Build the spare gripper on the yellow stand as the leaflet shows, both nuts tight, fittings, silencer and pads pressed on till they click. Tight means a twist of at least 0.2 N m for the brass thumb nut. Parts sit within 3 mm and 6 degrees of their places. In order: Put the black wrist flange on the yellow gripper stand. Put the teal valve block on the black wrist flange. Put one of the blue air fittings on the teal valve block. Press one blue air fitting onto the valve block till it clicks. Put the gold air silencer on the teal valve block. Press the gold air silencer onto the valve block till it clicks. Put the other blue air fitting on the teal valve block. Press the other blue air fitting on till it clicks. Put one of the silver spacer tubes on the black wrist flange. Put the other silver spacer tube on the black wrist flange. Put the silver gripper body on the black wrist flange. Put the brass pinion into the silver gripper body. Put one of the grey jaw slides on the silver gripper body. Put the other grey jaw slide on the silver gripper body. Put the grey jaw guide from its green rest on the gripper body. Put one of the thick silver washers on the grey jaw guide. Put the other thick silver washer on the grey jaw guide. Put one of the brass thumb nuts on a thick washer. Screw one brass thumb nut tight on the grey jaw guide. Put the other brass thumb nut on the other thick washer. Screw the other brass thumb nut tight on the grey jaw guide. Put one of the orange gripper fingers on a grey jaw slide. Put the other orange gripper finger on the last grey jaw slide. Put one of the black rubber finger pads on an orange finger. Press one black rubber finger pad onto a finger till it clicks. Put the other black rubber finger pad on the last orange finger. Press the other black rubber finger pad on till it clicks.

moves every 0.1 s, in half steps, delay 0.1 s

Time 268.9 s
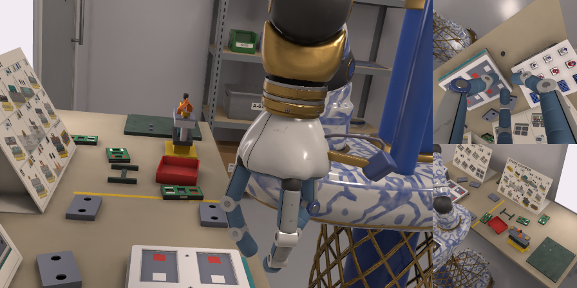C517 R522561362501600501420501441022t500481646i516509647m483510647e527474440

hold
hold
hold
hold
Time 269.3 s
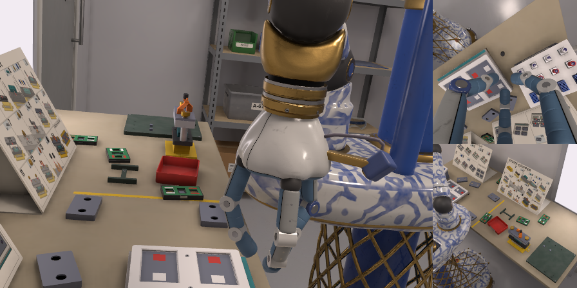C517 R522561362501600501420501441022t500481646i516509647m483510647e527474440

R501512504
R502530509500502500500
R502556509
R501578504
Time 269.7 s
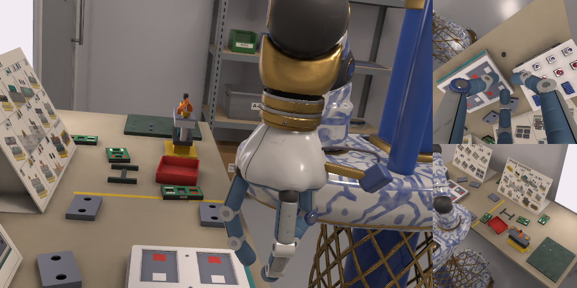C517 R522571364501600501419501441022t500481646i516509647m483510647e527476439

R501590501
R499592501
R501590501
R500584500
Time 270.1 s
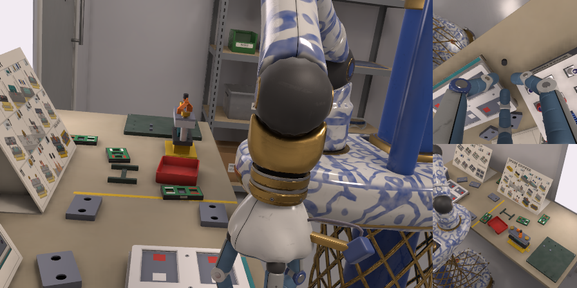C517 R522589364501600501419502441022t500481646i516509647m483510647e525484434

R500564500
R500540500
R501518501
R500504500
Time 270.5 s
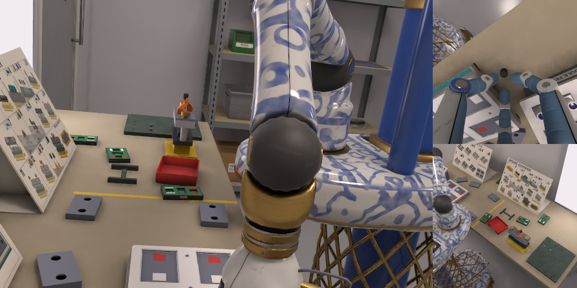C517 R522599364501600501419501441022t500481646i516509647m483510647e524490431

hold
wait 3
R503512503
R504526504
R503532503
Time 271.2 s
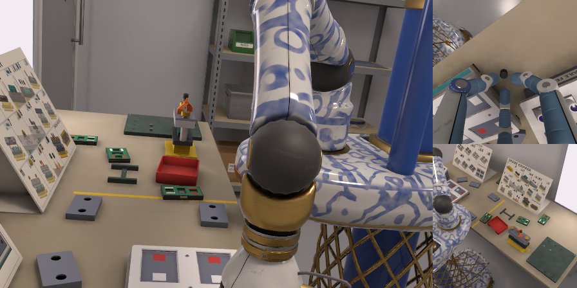C517 R523602364501600501419501441022t500481646i516509647m483510647e524491430

R501530501t500503500i498499500m503498500
R499520501t500505500i496498500m505497500
R497512500
Rt500505500i496497500m505497499
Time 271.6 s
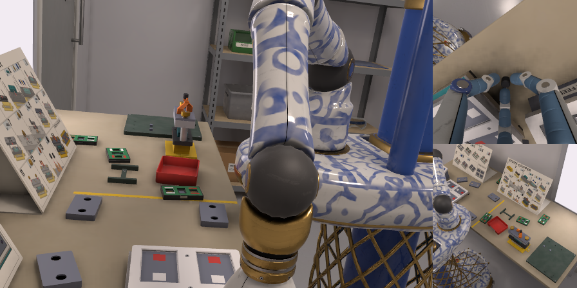C517 R523607365501600501419501441015t500485647i514508647m487508647e524494429

Rt500505500i496497500m505497499
Rt500499500i498499500m501499500
Rt500503498i495498497m505497497
R501498501t500506496i491495494m509495494
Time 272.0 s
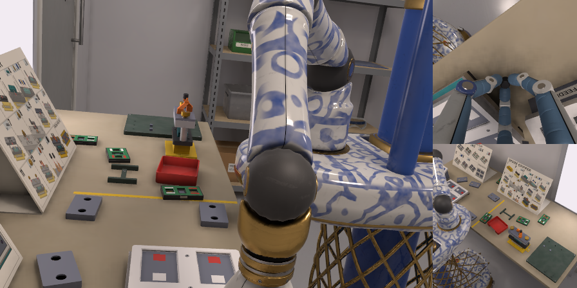C517 R523607364501600501419501441012t500486647i512507647m488507647e524494429

R501482501m509495495
R500460500t500507497i493496496
R500430500e497462521
R501406501
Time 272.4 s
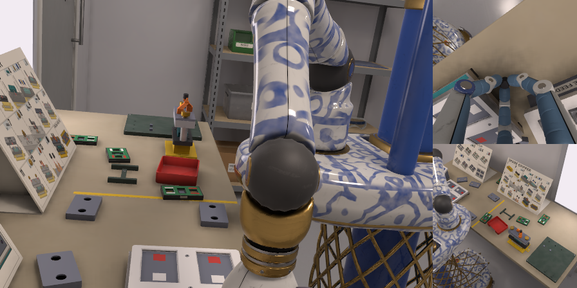C517 R523598364501600500419501441010t500487646i511507646m489506646e524488431

R500396503
R501394501
R498396504500502500500
R498398513500504500500
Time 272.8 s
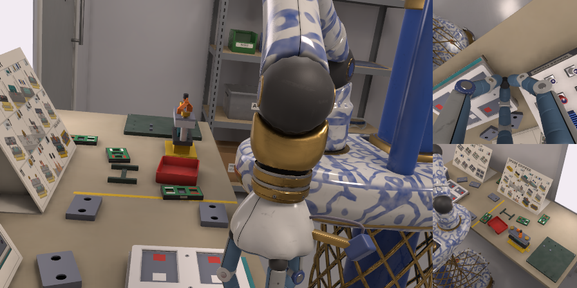C517 R523578365501600500419500441010t500487646i512507646m489506646e526476439

R495408537503510500500
R489424560503516500500
R485452583501520499500
R485476597501524499500
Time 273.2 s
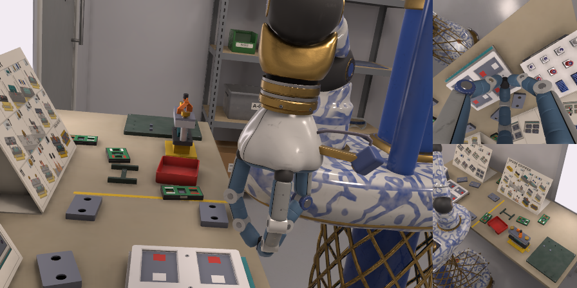C517 R521559374500600500414500449010t500487646i512507646m489506646e529462452

R484492603501526499500
R483500607500528500500
R483502607501528501500
R481500605503526500500
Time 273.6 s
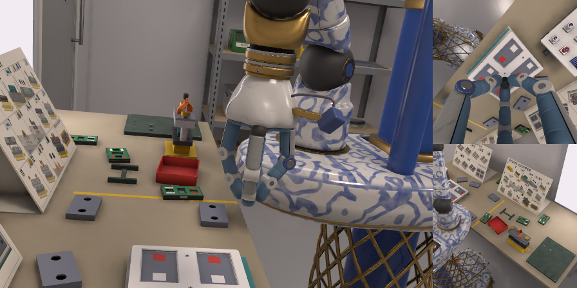C517 R517558400500600499405499470010t500487646i511507646m489506646e534451468

R481500605501526499500
R483500607501528499500
R483500607501528499500
R483500604503526500500
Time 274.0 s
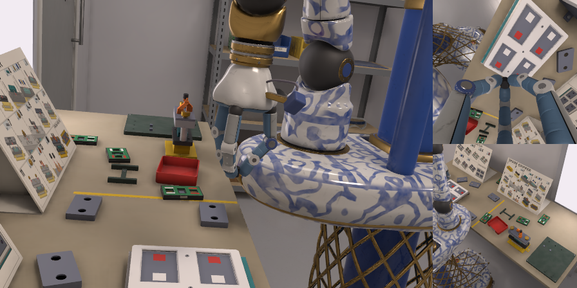C517 R513557420500600499401500487010t500487646i511507646m489506646e542444482

R483502604503526500500
R483502607501526499500i493495496
R483500607500526500500
R483500604501528501500
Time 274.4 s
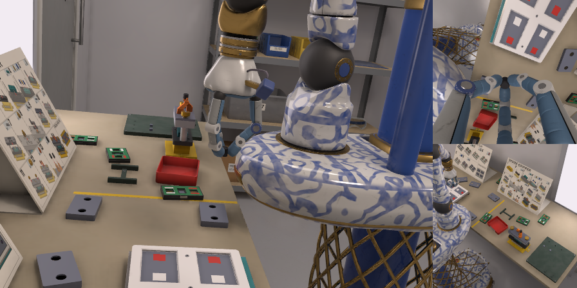C517 R509558446499600498400500509010t500487646i512507646m489506646e552441492

R483500607503528500500
R481500605503526500500
R481500605503526500500
R483500607503526500500
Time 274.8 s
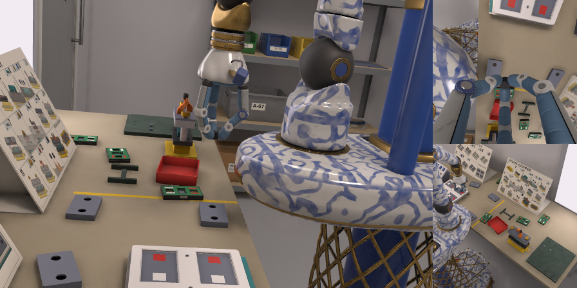C517 R505558469499600498405499530010t500487646i512507646m489506646e561441498

R484500605503526500500
R483500607501528501500
R481500605501528501500
R483500607503526500500
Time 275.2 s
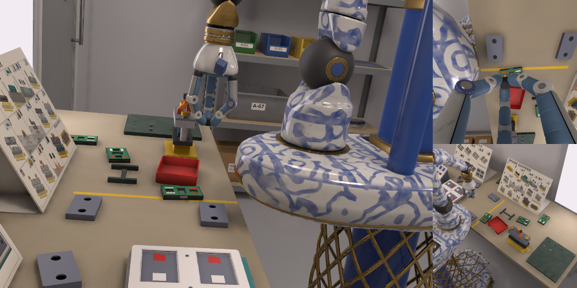C517 R502558489498600498412500547010t500487646i512507646m489506646e564441500

R481500608503526500500
R483500607501526499500
R483500607501526499500
R481500608503528500500
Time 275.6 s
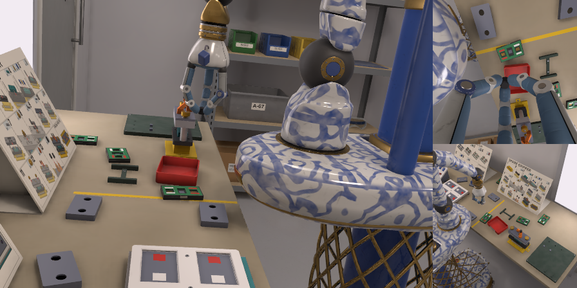C517 R498558515498600497424501565010t500487646i512507646m489506646e558441501

R483500607503526500500
R483500607503526500500
R481500605503526500500
R481500608503528500500
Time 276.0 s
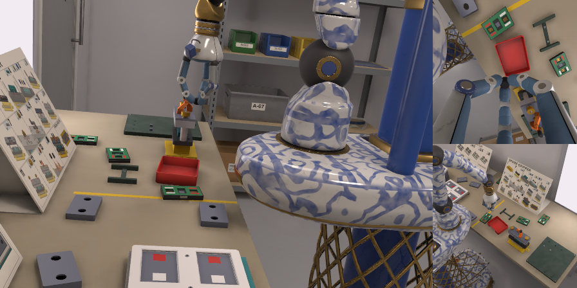C517 R494557535498600497437501578010t500487646i512507646m489506646e547442505

R482500609503528500500
R483500607501526499500
R481502605501524499500e444522545
R483504607501522501500e446526551
